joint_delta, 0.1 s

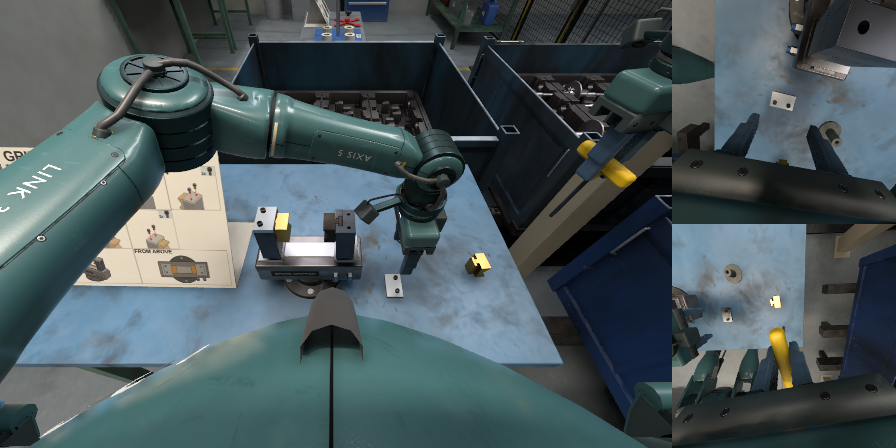R joints 101 73 -81 109 -80 108 -152, 392 -358 331, 0 0 -100, 18 -98 0, 16. L joints 93 -10 -107 79 -83 73 -3, 387 -130 141, 0 -1 -100, 100 -1 0, 66. Torso joints 405. Base. Head -1 51. Camera 106 -1 567, 63 -1 -77, -1 -100 0

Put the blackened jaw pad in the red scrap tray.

R500499500500500500501484 L552522546524540548496500 B500500500 E500500
